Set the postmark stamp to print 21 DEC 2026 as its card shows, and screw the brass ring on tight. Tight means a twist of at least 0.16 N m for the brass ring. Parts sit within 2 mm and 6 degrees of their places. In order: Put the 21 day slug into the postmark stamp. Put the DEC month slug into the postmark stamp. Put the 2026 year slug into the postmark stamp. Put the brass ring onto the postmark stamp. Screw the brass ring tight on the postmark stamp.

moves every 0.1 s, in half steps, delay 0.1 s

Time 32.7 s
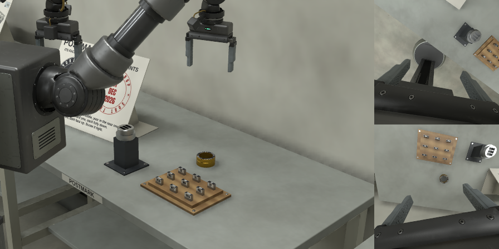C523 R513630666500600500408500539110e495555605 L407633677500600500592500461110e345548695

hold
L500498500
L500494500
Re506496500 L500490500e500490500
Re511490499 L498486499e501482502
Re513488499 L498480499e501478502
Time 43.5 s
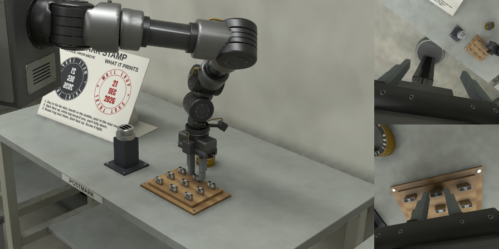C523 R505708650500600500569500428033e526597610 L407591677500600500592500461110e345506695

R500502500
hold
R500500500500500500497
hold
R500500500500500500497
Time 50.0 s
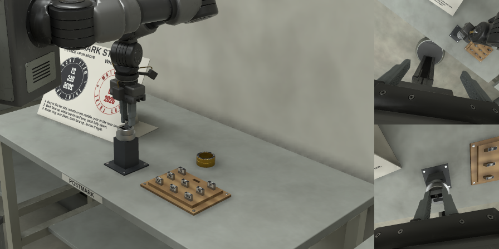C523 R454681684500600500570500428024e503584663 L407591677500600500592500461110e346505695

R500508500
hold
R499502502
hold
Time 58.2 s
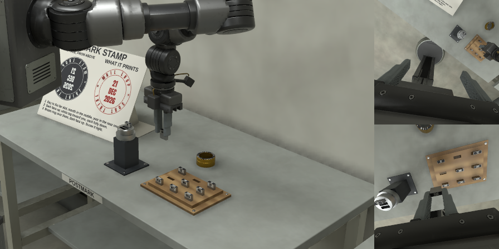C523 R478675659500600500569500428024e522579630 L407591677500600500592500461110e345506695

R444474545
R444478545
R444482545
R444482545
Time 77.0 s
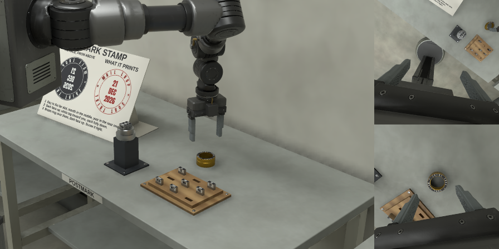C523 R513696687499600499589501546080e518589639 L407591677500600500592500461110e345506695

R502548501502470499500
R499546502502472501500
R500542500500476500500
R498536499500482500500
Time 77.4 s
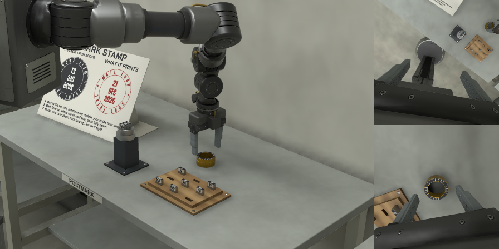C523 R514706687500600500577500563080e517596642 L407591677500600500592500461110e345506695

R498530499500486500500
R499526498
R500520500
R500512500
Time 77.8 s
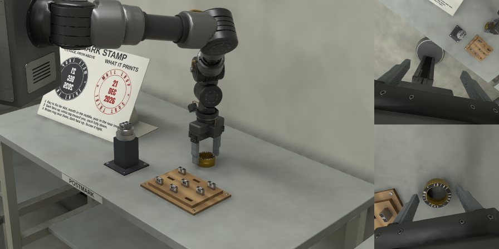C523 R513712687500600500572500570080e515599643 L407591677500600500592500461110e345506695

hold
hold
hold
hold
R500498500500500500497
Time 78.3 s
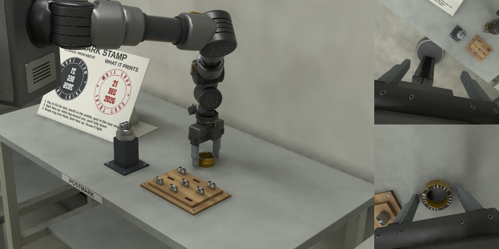C523 R513714687500600500572500569080e515600644 L407591677500600500592500461110e345506695

hold
R500500500500500500497
hold
R500500500500500500497
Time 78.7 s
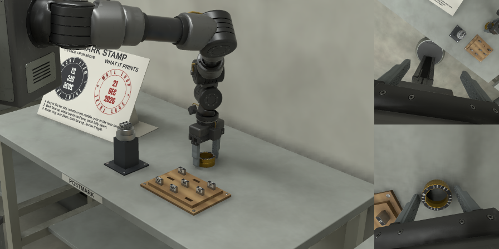C523 R514714687500600500572500569075e515600644 L407591677500600500592500461110e345506695

hold
R500498500500500500497
hold
R500500500500500500497
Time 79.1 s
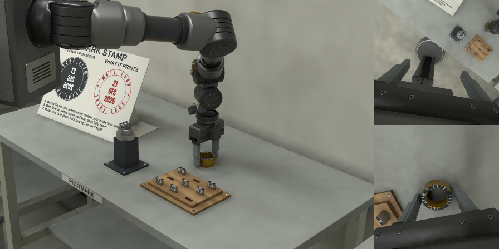C523 R514713687500600500572500569069e515600644 L407591677500600500592500461110e345506695

hold
R498500499500500500497
hold
R500500500500500500497
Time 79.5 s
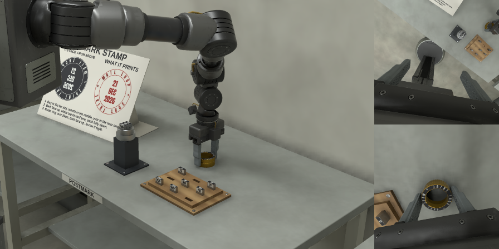C523 R513713687500600500572500569063e515600644 L407591677500600500592500461110e345506695

hold
R500500500500500500497
hold
R500498500500500500497
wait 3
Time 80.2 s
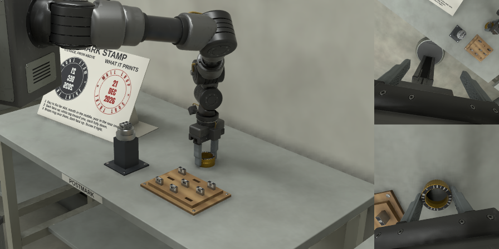C523 R514714687500600500572501569059e515600644 L407591677500600500592500461110e345506695

hold
hold
R498498499
hold
R498496499
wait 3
R498490501
R498480501
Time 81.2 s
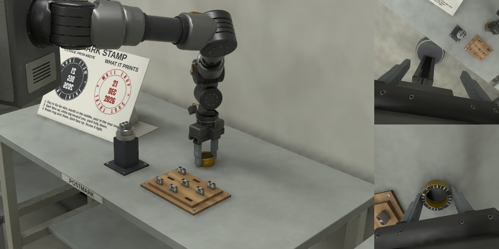C523 R514713687500600500572501569059e515599643 L407591677500600500592500461110e345506695

R498470499501496498500
R499464498500490500500e512484480
R500458500500482500500e512482480
R501454498500476500500e511472484
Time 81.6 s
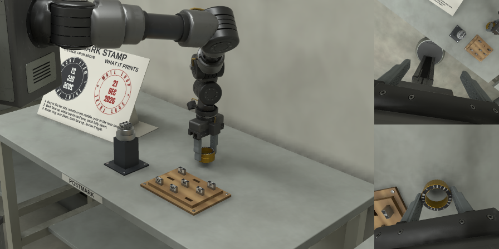C523 R513707687500600500569500573059e517596641 L407591677500600500592500461110e345505695

R494452498500472500500
R490448497500470500500
R476448497500468500500
R463450498500468500500
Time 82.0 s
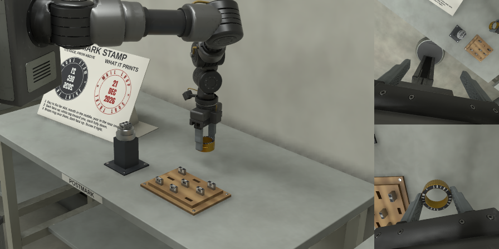C523 R512697686500600500553500585059e519588638 L408591677500600500592500461110e346505695

R451454497498466499500
R447456496500466500500
R441458496500466500500
R437460495499468502500
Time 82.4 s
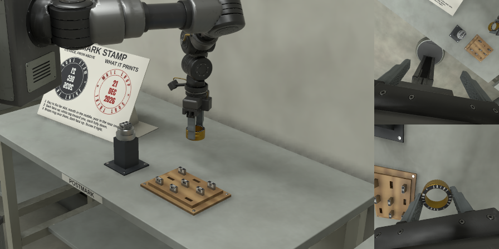C523 R502688686500600500531499595059e519582639 L407591677500600500592500461110e346505695

R435460495498468501500
R433460494500468500500
R433462494500466500500
R431464493500466500500e482474528
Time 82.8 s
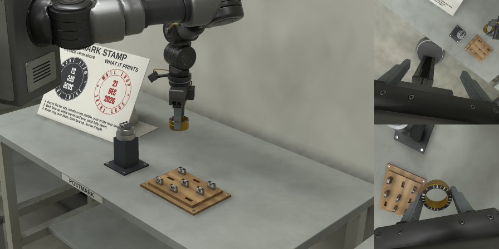C523 R489680685500600501508499600059e517578642 L407591677500600500592500461110e346505695

R431466495498468499500e480470534
R431466493498468499500e475472537
R431464495499466502500e473474536
R433468494499466502500
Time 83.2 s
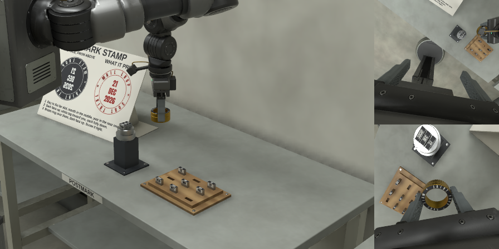C523 R475673684501600500484500599059e512572650 L407591677500600500592500461110e345506695

R435470495500468500500
R435472495500468500500
R435476495500468500500
R439486496500468500500
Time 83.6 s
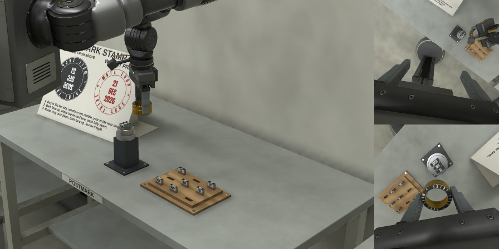C523 R462667683500600500461500592059e506568658 L407591677500600500592500461110e345506695

R449504496500466500500
R463524498498466501500
R482538497498470501500
R494542498500474500500
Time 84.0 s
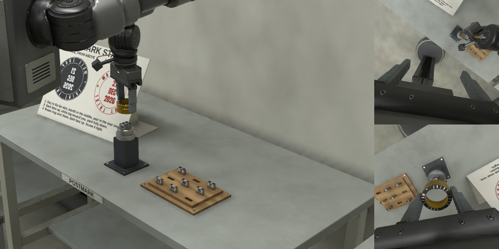C523 R452670683500600500441500581059e501572664 L407591677500600500592500461110e345506695

R501540498502480501500e496526507
R501534498500486500500
R500526500
R498520501500498500500
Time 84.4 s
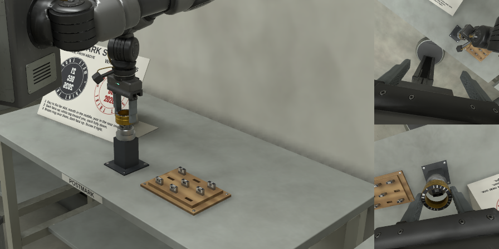C523 R452678682500600500431500572059e501577666 L408591677500600500592500461110e345506695

hold
R500502500
hold
hold
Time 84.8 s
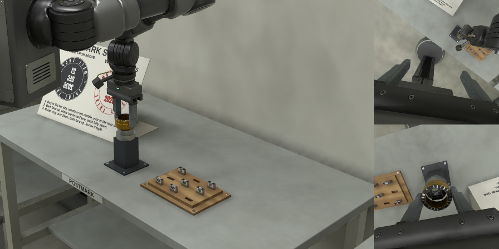C523 R452680683500600500431500572059e501578666 L407591677500600500592500461110e345506695

hold
hold
R500500500
R500502500
R500504500
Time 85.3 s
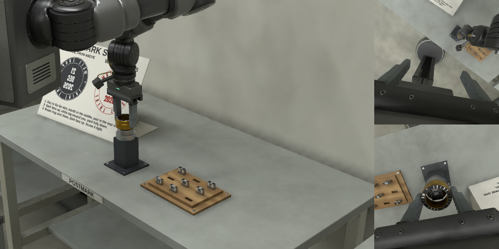C523 R452680683500600500431500572059e501578666 L407591677500600500592500461110e345506695

R500504500
R501504498
R501506498
R500506500
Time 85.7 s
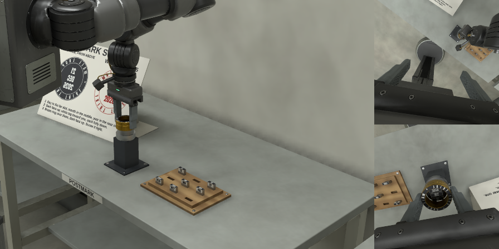C523 R452682682500600500431500572059e501580666 L407591677500600500592500461110e345506695

R500504500
R498504499
R498504499
hold
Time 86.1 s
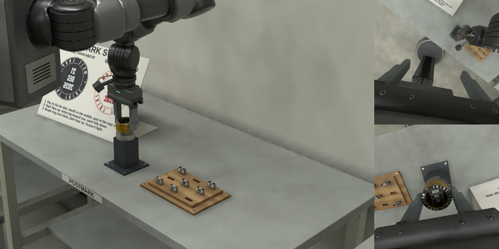C523 R452683683500600500431500572059e500581666 L407591677500600500592500461110e345506695

R500500500
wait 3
R500500500
R500502500
hold
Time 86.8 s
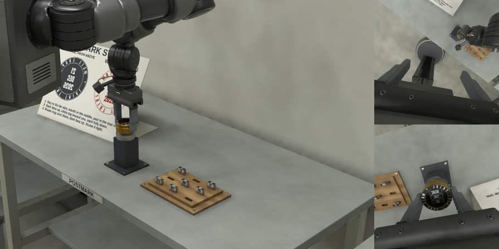C523 R452684683500600500431500572059e501581666 L407591677500600500592500461110e345506695

R499502498
R498504499
hold
hold
hold
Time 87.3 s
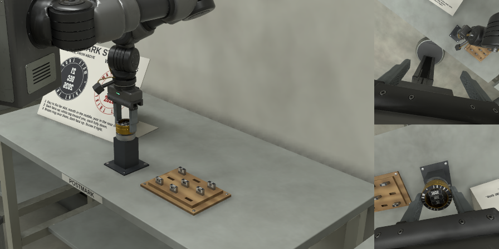C523 R452684683500600500431500572059e500582666 L407591677500600500592500461110e345506695

R500502500500520500500
R500502500500544500500
R500504500500562500500
R500504500500574500500
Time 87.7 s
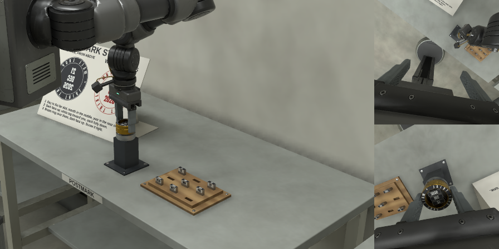C523 R452684683500600500451500587059e501582666 L407591677500600500592500461110e345506695

R500504500500582500500
R500504500500588500500e500504500
R498504499500590500500
R498504499500590500500
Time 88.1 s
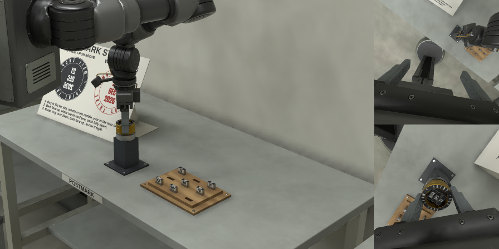C523 R452684682500600500509500600059e501583666 L407591677500600500592500461110e346505695

R498504499500586500500
R500504500500580500500
R500504500500570500500
R500504500500558500500
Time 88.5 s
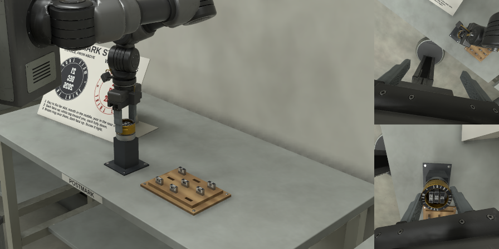C523 R452684682500600500561500579059e502585665 L407591677500600500592500461110e346505695

R500504500500534500500
hold
hold
hold
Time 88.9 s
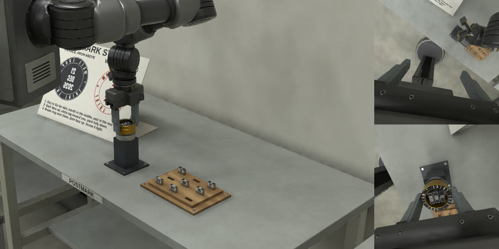C523 R452684682500600500572500569059e502586664 L407591677500600500592500461110e346505695

R498504499500520500500e499500502
R498504499500542500500
R498504499500558500500
R500504500500566500500
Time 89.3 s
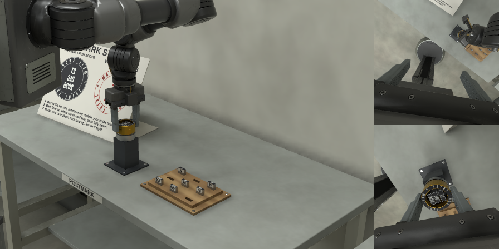C523 R452684682500600500587500550059e502586664 L407591677500600500592500461110e345506695

R500504500500576500500
R500504500500582500500e498508499
R500504500500588500500
R500504500500592500500
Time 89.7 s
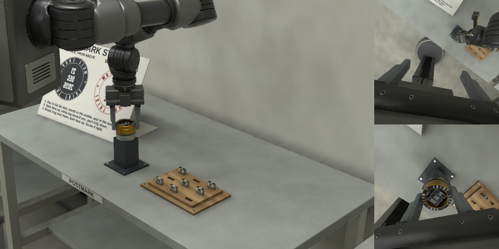C523 R452684682500600500600500496059e503587664 L407591677500600500592500461110e345506695

R500504500500598500500e498508499
R498504499500602500500
R498504499500604500500
R498504499500606500500
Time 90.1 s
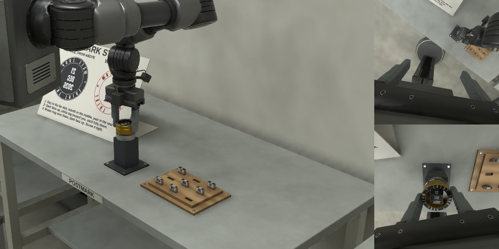C523 R452684682500600500574500432059e503588663 L407591677500600500592500461110e345506695

R500504500500608500500e501508498
R500502500500608500500
R500504500500608500500
R500504500500608500500
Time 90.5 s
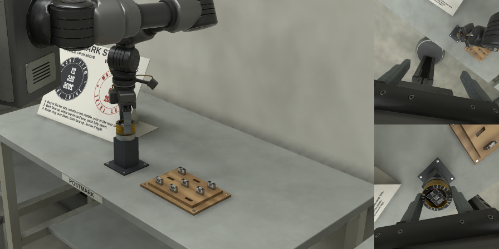C523 R452684682500600500508500400059e503590663 L407591677500600500592500461110e345506695

R500504500500606500500e498510499
R500504500500604500500
R498502499500600500500e496490505
R498502499500596500500e491482510
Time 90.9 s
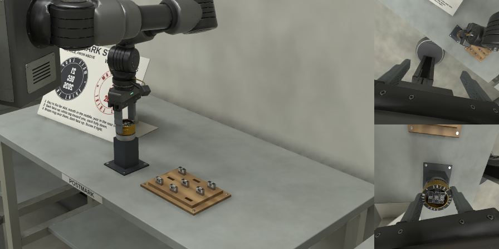C523 R452684683500600500439500421059e503590663 L407591677500600500592500461110e345506695

R498502499500590500500
R498502499500586500500
R498502499500578500500
R498502499500572500500e500504500
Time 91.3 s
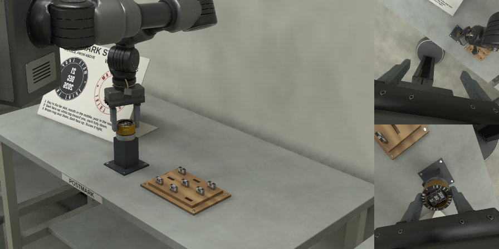C523 R452684683500600500405500470059e503590663 L407591677500600500592500461110e345506695

R498502499500564500500
R500502500500554500500
R500502500500532500500
hold
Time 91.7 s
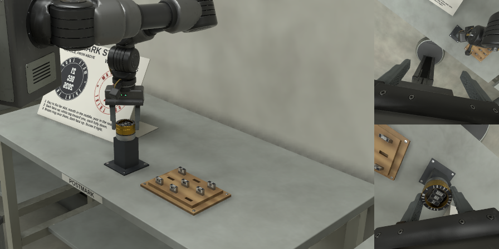C523 R452684683500600500400500506059e503590663 L407591677500600500592500461110e345506695

hold
hold
R498500499
R498500499500500500513
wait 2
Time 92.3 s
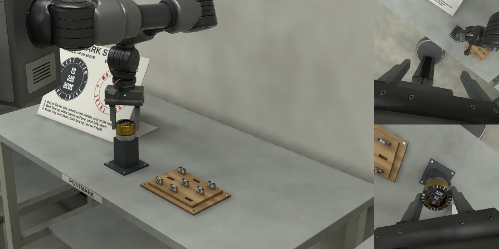C523 R452684683500600500400500507059e503590663 L408591677500600500592500461110e345506695

hold
hold
hold
R502500501500496500500
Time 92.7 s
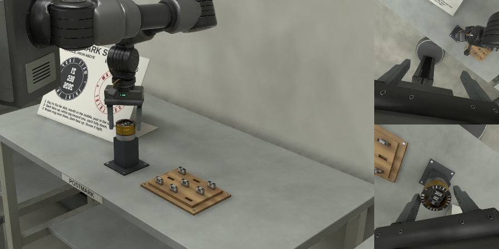C523 R452684683500600500400500507072e503590663 L407591677500600500592500461110e345506695

R502500499500480500500
R501498498500462500500
R498498499500448500500
R498500499500440500500e497494503
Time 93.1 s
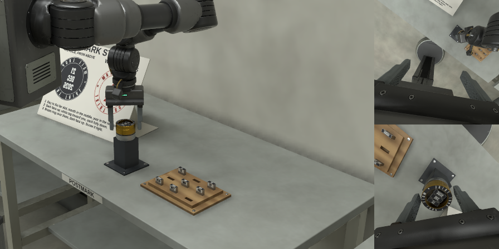C523 R452684682500600500401500484072e503590663 L407591677500600500592500461110e345506695

R500500500500432500500
R499500502500428500500
R500500500500422500500
R500500500500418500500e499488504
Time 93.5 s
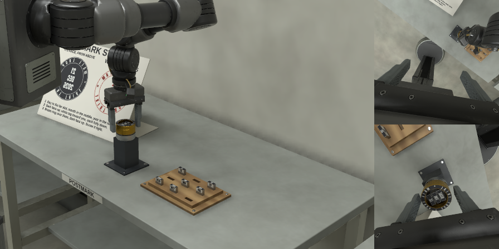C523 R452684682500600500422500437072e503589663 L407591677500600500592500461110e346505695

R500500500500414500500
R498500499500410500500
R498498499500406500500
R500500500500402500500
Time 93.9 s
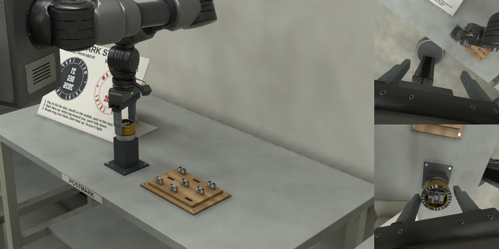C523 R452684682500600500475500403072e502587664 L407591677500600500592500461110e345506695

R502500501500400500500e499490502
R500500500500398500500
R500500500500394500500
R499500498500394500500
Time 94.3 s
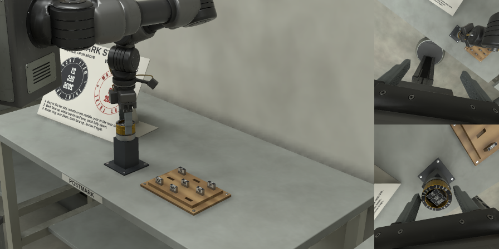C523 R452684682500600500545500411072e502586665 L407591677500600500592500461110e345506695

R501500498500392500500e497488503
R500500500500392500500
R500500500500392500500
R500498500500392500500
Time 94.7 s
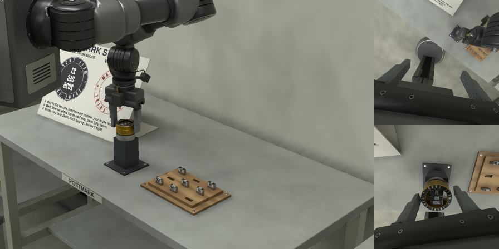C523 R452684682500600500595500468072e501584665 L407591677500600500592500461110e345506695

R500500500500392500500e499492502
R500500500500394500500
R500500500500394500500
R500500500500394500500e497490503
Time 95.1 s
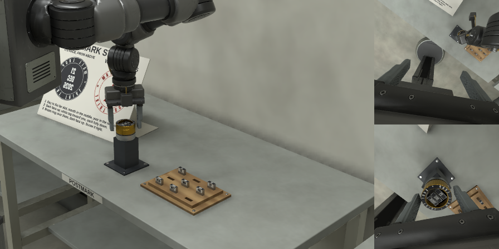C523 R452685682500600500591500542072e501583666 L407591677500600500592500461110e346505695

R500498500499398502500
R500498500499400502500
R500500500500404500500
R500500500500406500500e497490503
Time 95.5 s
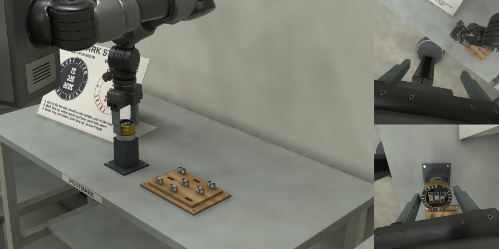C523 R452684682500600500541500591072e501582666 L407591677500600500592500461110e345506695

R498500499500410500500
R498500501500414500500
R500500500500420500500
R502498501500422500500e495490505
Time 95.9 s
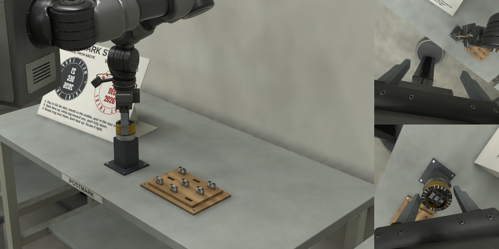C523 R452684683500600500481500598072e500580667 L407591677500600500592500461110e345506695

R500498500500428500500
R499500502500436500500
R500502500500442500500
R500500500500450500500
